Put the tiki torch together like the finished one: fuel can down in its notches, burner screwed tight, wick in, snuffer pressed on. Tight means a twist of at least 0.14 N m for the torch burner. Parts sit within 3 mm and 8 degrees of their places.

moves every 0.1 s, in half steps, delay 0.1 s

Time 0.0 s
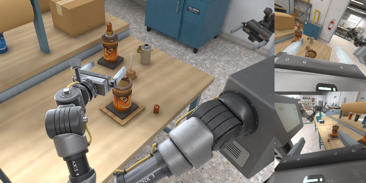C542 R616633489420507440440480577110e719657494 L480626428540507591591490461110e476664325

hold
B501500503
B503500512
B506500526
L498502499 B509500538
R496500499 B512501548
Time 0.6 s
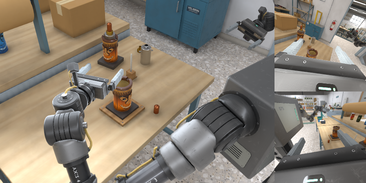C542 R610633491423507436436480574110e714657498 L477626423535507593593490466110e477664320

R496500499 L498500499 B515501558
B517501566
L498500499 B518501571
B518501575
B519501576
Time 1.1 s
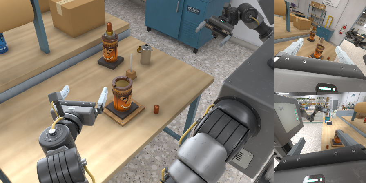C542 R577633492441507420420480557110e680657524 L465626395512507599599490489110e489664297

B519501576
B519501574
B517501569
B516501563
B514501554
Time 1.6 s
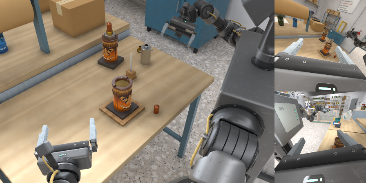C542 R541633485465507407408480533110e631657543 L459626361485507599598490516110e510664273

B511501543
B508501532
L503498503 B505500520
R502500501
R505500503 L501498504
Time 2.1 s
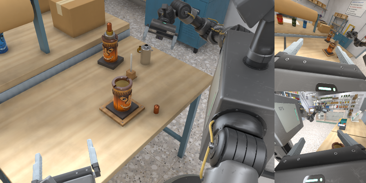C542 R526633478477507403404480521110e603657548 L460626344472507596595490528110e524664262

hold
hold
hold
hold
hold
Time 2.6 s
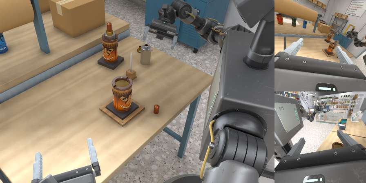C542 R526633478477507403404480521110e603657548 L460626345472507596595490528110e524664262

R500500502500500500496
R499502502501504498500
R495504505500508494496
R492508510501514489500
R490512517502520485497
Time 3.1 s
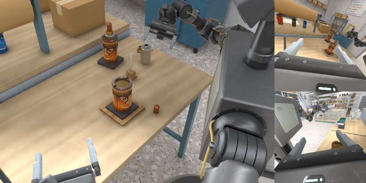C542 R526633479473508404405482525103e604657548 L460626345472507596595490528110e523664262

R487516522505526480500
R486516524505528478496
R486518524505530478500
R484518525504530476496
R484520525504530476500
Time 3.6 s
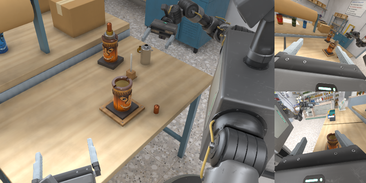C542 R522638485454519413412498547092e612654548 L460626345472507596595490528110e523664262

R486518526505530478497
R486520526505530478500
R488520528506530476496
R488520528506530476500
R486520528504530476497
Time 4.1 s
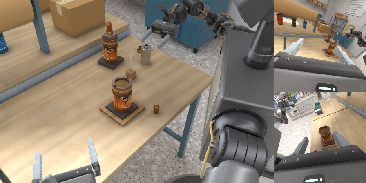C542 R518643492438534429428512569085e617650549 L460626345472507596595490528110e523664262

R486520526504530476500
R488520526504530476500
R491520529507530478500
R492522533507530478500
R496526540507532478500
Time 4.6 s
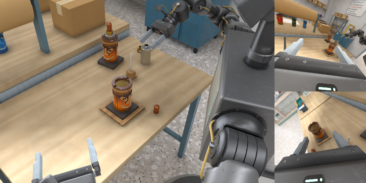C542 R515648499430551449453521586082e617639552 L460626345472507596595490528110e523664262

R500530549507532478497
R504532557505532478500
R507534562505532478500
R508538564507530478500
R510540565509530477500
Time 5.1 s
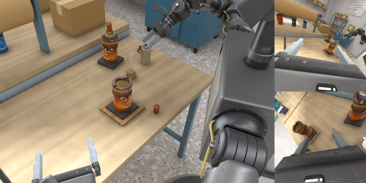C542 R516656513431566472483523596079e618629554 L460626345472507596595490528110e523664262

R510538565507532478500
R511538567507532478500e476504504
R511538567507530478500e474498504
R513538567509530477500e472498505
R512538565509532477500e466498504
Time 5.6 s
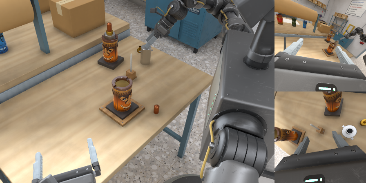C542 R518666530441580494514518597079e613628555 L460626345472507596595490528110e523664262

R512538565507532478500e466484504
R512536563507530478500e470474505
R513534561507528480500e477466506
R511530553506526482500e474466504
R512528547506524484500e474470504
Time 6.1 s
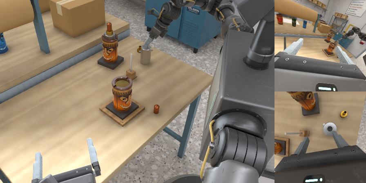C542 R521676547458590513542507591079e606623556 L460626345472507596595490528110e523664262

R509522537505518486500e478476502 Le501498498
R508514525504512491500e486486503
R505506513501506496500e492492502
Re496492499
R500502502
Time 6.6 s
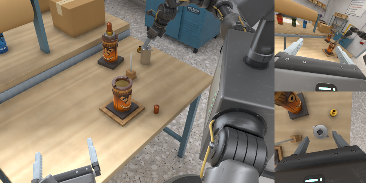C542 R522679554468593520553500585079e602618556 L460626345472507596595490528110e524663262

R500502500
hold
hold
R496510501500502500500
R493522504e492498500 Le500500498
R487534507e489500499
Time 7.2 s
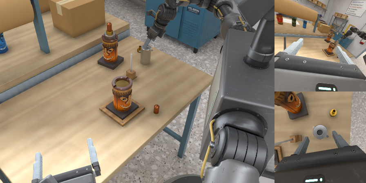C542 R522680554468593520553500585079e602618556 L460626345472507596595490528110e524663262

R486538510e490504501
R488536509
R491526506
R497514503500500500500
R498506500
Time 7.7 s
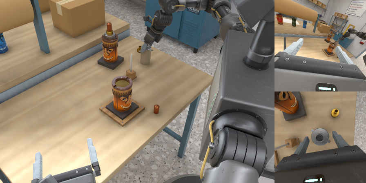C542 R519689556468593520553500585079e599619556 L460626345472507596595490528110e524663262

hold
hold
R500500500500500500460
R500500500500500500460
R500500500500500500460
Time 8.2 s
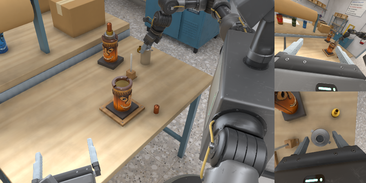C542 R519690556468593520553500585072e599619556 L460626345472507596595490528110e524663262

R500500500500500500460
R500500500500500500490
R500500500500500500490
R500496500500500500490
R500482500500498500500
R499464496500496500500
R498436490500492500500
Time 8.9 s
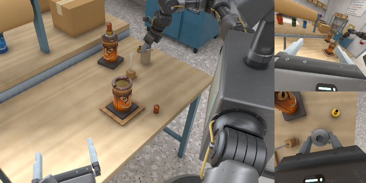C542 R519689556468593520553500585057e599619556 L460626345472507596595490528110e524663262

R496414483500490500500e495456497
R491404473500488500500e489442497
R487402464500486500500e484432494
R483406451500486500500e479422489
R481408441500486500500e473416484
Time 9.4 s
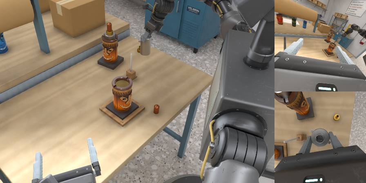C542 R517668551466593517545500589057e597608555 L460626345472507596595490528110e524663262

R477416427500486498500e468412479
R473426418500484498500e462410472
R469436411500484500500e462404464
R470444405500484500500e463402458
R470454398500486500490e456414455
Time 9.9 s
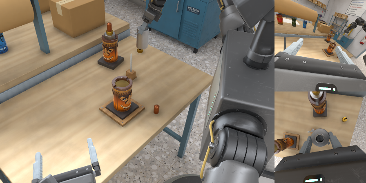C542 R511648532465593513533500595055e590585549 L460626345472507596595490528110e524663262

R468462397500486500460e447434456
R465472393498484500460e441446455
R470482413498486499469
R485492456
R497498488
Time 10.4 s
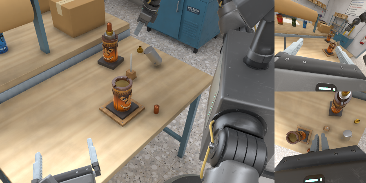C542 R503639506464593508520499598002e577568538 L460626345472507596595490528110e524663262

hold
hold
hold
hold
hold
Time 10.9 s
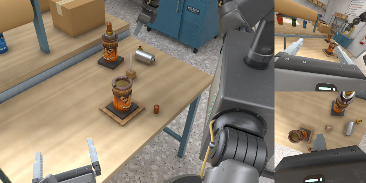C542 R503639505464593507520500598000e576567537 L460626345472507596595490528110e524663262

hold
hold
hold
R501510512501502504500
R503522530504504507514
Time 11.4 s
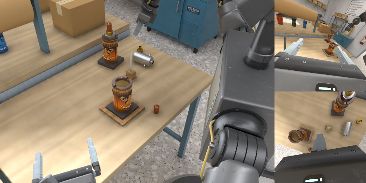C542 R503639505464593507520500598000e576568537 L460626345472507596595490528110e524663262

R507540552505508511500
R511552567506510515534
R520564578506510517500
R526568578507512519527
R531570575509512518500e566578541
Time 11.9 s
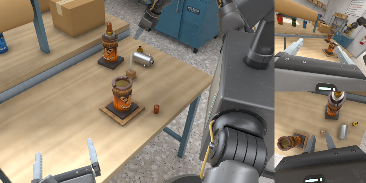C542 R505649518455588514526498597034e583580546 L460626345472507596595490528110e524663262

R537572571509512520529e572582533
R541574566509512520500e582598531
R546576561507514519519e586608524
R549580556507512519500e596610513
R549580547509512520500
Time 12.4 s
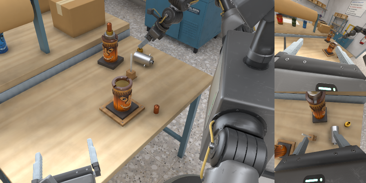C542 R514668536443578525537498593088e602603555 L460626345472507596595490528110e524663262

R549580537509512520500
R544578528507510519500
R536570520506510517500
R528556512506508515500
R520548505505508513500e517508494
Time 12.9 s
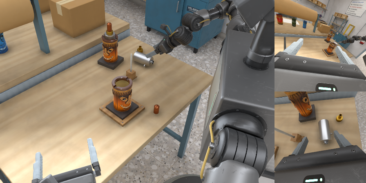C542 R526689546434566536547498588088e626623552 L461626345472507596595490528110e524663262

R516540504505506513500
R511530501505506511500
R507518502
R502510501501502506500
R500502500501500504500
